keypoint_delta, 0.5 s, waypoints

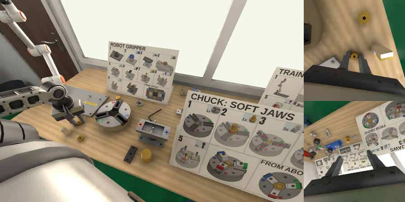R 474 166 -68, 27 82 50, -88 0 48, 74. L -368 485 321, 0 100 0, -89 0 -45, 26. Base. Head 29 46. Camera 498, 0 72 70, 100 0 0

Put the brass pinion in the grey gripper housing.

R499500501501500498502500499 L508467499523500512477500489 B500500500 E499500
